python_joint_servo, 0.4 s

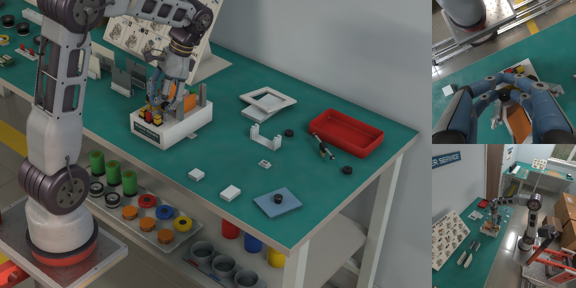R joints 4 8 111 8 82 -71, 680 11 120, -34 16 -93, 43 90 0, 0, tips 18 -6 143, 18 4 142, -18 18 146, -18 -16 146. Torso joints 156. Base. Camera -389 -1053 1100, 62 51 -59, 64 -76 2
arm.servo_j([0.066, 0.144, 1.931, 0.140, 1.424, -1.242])
arm.gripper.move(0.000)
arm.move_thumb(0.018, -0.006, 0.143)
arm.move_index(0.018, 0.004, 0.142)
arm.move_middle(-0.018, 0.018, 0.146)
arm.move_ring(-0.018, -0.016, 0.146)
torso.move(0.156)
base.move(0.000, 0.000, 0.000)

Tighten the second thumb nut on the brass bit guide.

arm.servo_j([0.111, 0.121, 1.962, 0.228, 1.377, -1.018])
arm.move_thumb(0.018, 0.005, 0.137)
arm.move_index(0.018, -0.012, 0.132)
arm.move_middle(-0.018, -0.012, 0.131)
arm.move_ring(-0.018, 0.014, 0.131)
